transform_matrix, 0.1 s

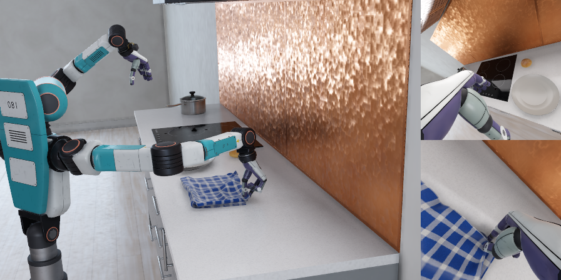R 440 -632 937, -30 29 -91, 64 -64 -42, 0, tips 16 40 124, 17 56 121, 6 38 88, -8 31 78, -18 32 71. L 560 -54 1314, 0 0 -100, -100 0 0, 93, tips 15 10 122, 21 -103 119, 4 -105 123, -13 -106 119, -28 -102 98. Camera -1073 -1523 1615, 80 55 -26, 56 -83 -5
right matrix: 0.707 0.640 -0.300 0.440 0.707 -0.645 0.290 -0.632 -0.008 -0.417 -0.909 0.937; gripper: 0.000; thumb: 0.016 0.040 0.124; index: 0.017 0.056 0.121; middle: 0.006 0.038 0.088; ring: -0.008 0.031 0.078; little: -0.018 0.032 0.071
left matrix: 0.000 -1.000 -0.001 0.560 -1.000 0.000 0.000 -0.054 0.000 0.001 -1.000 1.314; gripper: 0.093; thumb: 0.015 0.010 0.122; index: 0.021 -0.103 0.119; middle: 0.004 -0.105 0.123; ring: -0.013 -0.106 0.119; little: -0.028 -0.102 0.098

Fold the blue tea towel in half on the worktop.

right matrix: 0.707 0.640 -0.300 0.439 0.707 -0.645 0.290 -0.631 -0.008 -0.417 -0.909 0.938; thumb: 0.015 0.047 0.122; index: 0.017 0.054 0.121; middle: 0.006 0.037 0.087
